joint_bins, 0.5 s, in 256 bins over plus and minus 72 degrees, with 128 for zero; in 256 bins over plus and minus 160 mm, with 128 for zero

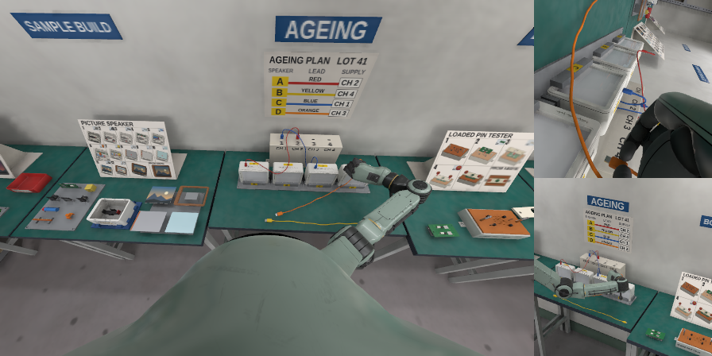R joints 58 40 56 75 -96 -159, 630 -416 935, 93 -2 -37, 4 100 5, 0, tips 22 42 129, 25 68 131, 8 53 78, -13 51 69. Torso joints 605. Base. Camera 103 -2 1575, 58 -1 -82, -2 -100 0

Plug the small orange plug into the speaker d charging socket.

128 129 125 128 129 125 1 128 128 128 127 129 129 128 128 129 128 127 130 128 128 128 128
